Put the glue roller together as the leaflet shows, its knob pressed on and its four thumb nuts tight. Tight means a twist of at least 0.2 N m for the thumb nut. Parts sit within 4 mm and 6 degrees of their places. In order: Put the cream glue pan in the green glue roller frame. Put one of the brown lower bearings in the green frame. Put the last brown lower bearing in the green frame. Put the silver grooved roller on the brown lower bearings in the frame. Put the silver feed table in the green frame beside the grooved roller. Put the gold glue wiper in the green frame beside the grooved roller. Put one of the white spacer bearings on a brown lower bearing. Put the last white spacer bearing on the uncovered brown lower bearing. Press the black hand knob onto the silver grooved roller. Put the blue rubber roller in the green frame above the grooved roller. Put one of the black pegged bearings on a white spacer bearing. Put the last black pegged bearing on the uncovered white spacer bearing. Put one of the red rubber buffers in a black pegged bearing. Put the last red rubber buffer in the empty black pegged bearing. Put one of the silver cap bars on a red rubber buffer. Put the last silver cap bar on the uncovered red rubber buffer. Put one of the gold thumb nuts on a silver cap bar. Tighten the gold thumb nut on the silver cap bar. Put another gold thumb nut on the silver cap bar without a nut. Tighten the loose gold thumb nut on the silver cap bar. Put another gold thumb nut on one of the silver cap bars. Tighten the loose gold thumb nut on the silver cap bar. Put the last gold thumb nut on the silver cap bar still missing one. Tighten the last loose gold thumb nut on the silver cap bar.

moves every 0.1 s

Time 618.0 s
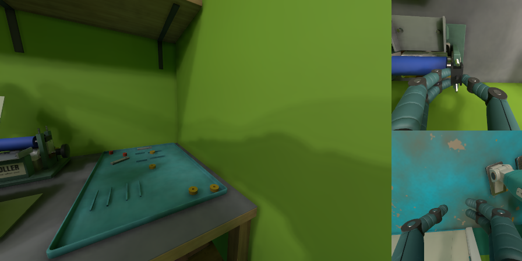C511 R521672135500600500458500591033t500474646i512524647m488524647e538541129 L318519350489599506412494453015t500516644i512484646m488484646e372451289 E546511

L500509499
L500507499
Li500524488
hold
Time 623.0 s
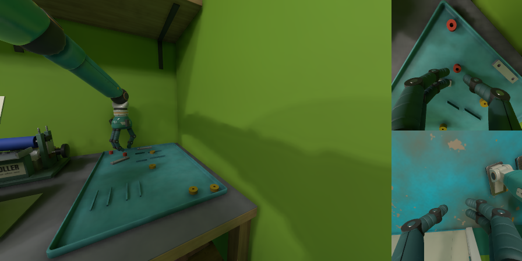C511 R521672134500600500458500591033t500474646i512524647m488524647e538541129 L410547399500600500545500590023t500520644i512479646m488480646e407457331 E546511

L500518501t500502501i500500501m500499500
L499512501i500499501
L499507501
hold
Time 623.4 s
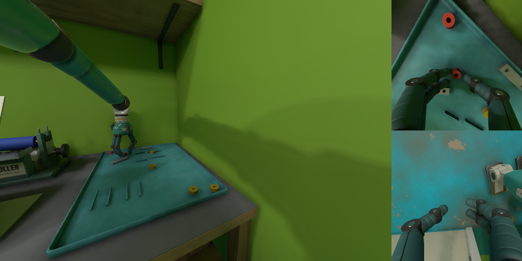C511 R521672135500600500458500591033t500474646i512524647m488524647e539541129 L410553400500600500545500590025t500521645i512479647m488480646e409461333 E546511

hold
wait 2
Lt500496500i500505500m500503501
Lt500495500m500504501
Lt500495500i500506500m500505500
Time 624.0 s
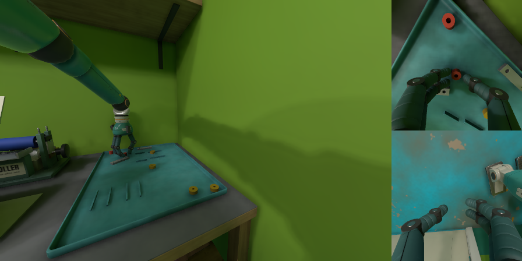C511 R521672134500600500458500591033t500474646i512524647m488524647e539541129 L410553400500600500545500590020t500519645i512482647m488481647e409461333 E546511

Lt500495500i500505500m500506500
Lt500494498i500506498m500506498
Lt500498500i500502500m500503500
Lt500495498i500505498m500503498
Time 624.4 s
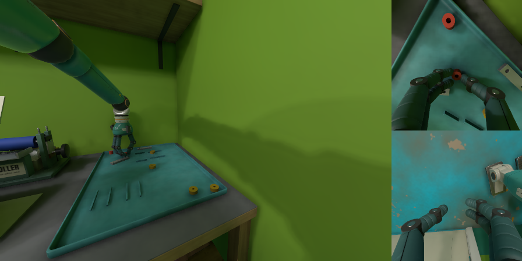C511 R521672134500600500458500591033t500474646i512524647m488524647e539541129 L410553400500600500545500590011t500515645i512486647m488487646e409461333 E546511

Lt500490496i500509496m500506497
Lt500488495i500511496m500508497
Lt500491496m500505498
Lt500493497m500502500
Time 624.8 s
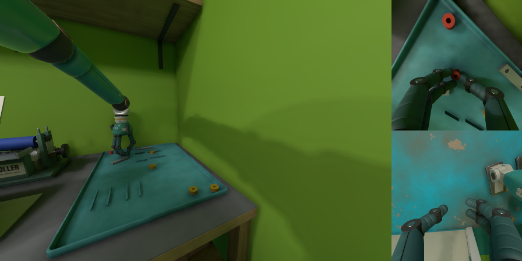C511 R521672135500600500458500591033t500474646i512524647m488524647e539541129 L410553400500600500545500590005t500512644i512485647m488494643e409461333 E546511

Lt500495498i500510497
L500498500t500496499i500509497m500499501
L501489500t500497499m500498501
L500478500500501500500t500497499i500508497m500497501e495486496
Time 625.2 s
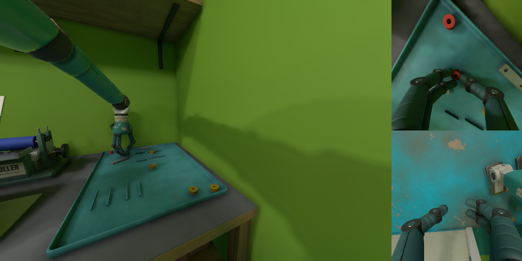C511 R521672134500600500458500591033t500474646i512524647m488524647e539541129 L410551400500600500545500589006t500512645i512485647m488493644e409459332 E546511

L495469497t500498499i500507497m500497501
L489465492500502500500t500499500i500506498m500497501
L474464486500507500500
L460462481500512500500t500497499i500507498m500499500
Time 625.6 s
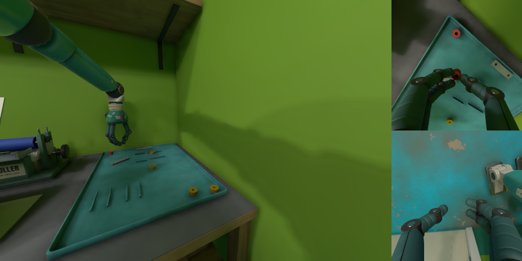C511 R521672134500600500458500591033t500474646i512524647m488524647e538541130 L404537396499600500549500587009t500514645i512486647m488490645e401452326 E546511

L453462476500514500500i500506498
L452463473500514500500t500496498e467489466
L451462472500513500500e469493465
L451461472499513500500m500501500
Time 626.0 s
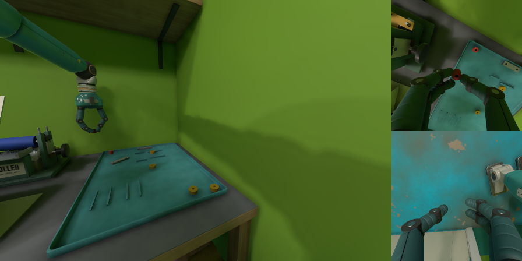C511 R521672134500600500458500591033t500474646i512524647m488524647e538541129 L383519385499600501566500575009t500514645i512486647m488490645e387446311 E546511

L451462472499514500500t500495499i500507498
L450467471499515500500t500494498i500508497m500502500
L449472470500515500500
L447478469500514500500t500495498i500507497e488500479
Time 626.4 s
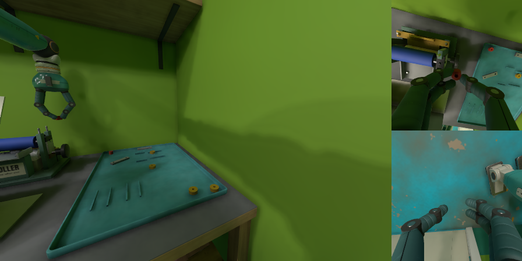C511 R521672134500600500458500591033t500474646i512524647m488524647e538541129 L362505372500600501581499559007t500513645i512486647m488492645e379443299 E546511

L444486469500513500500t500496499i500506498m500499500e490504484
L444494470500512500500t500497499e493506490
L442499468500512501500t500498500i500505499m500498501e494508494
L443503466499512501500m500498501e496512499
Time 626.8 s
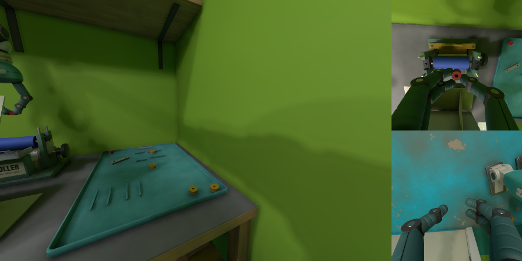C511 R521672135500600500458500591033t500474646i512524647m488524647e539541129 L340500360500600501589499545008t500514645i512486647m488491645e376446293 E546511

L453507472499511500500
L463510480500509500500t500499499i500504498m500498500
L474513487500507501500
L485518493i500503499m500498501
